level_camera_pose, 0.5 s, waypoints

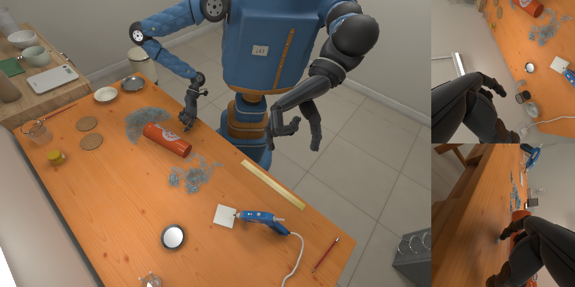R -130 763 681, -62 75 -21, 32 0 -95, 48, tips 17 3 123, 28 90 125, 6 44 75, -13 40 66. L 175 338 249, 7 65 -76, 94 -29 -17, 46, tips 17 -4 123, 27 -88 125, 6 -44 74, -13 -40 66. Camera 789, 4 81 59, 100 -5 0
R467691420438575479532500405048t500500500i500500500m500500500r500500500 L544584312507565424594471483046t500500500i500500500m500500500r500500500

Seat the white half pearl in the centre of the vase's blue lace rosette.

R468687417458589484537501407017t500522484i498478484m500500499r500501500
